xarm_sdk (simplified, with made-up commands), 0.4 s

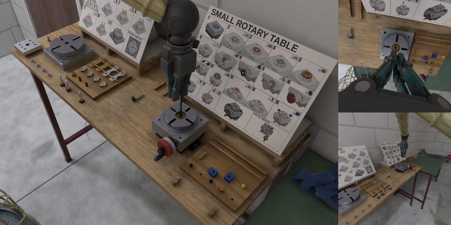R 698 -537 1063, 0 0 -100, -22 -98 0, 5. Base. Camera 181 -946 1650, 53 45 -71, 65 -76 0
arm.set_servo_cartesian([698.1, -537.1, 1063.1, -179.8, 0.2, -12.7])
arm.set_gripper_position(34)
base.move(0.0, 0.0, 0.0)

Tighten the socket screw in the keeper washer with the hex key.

arm.set_servo_cartesian([699.4, -534.2, 1062.7, -180.0, 0.4, -22.2])
arm.set_gripper_position(0)
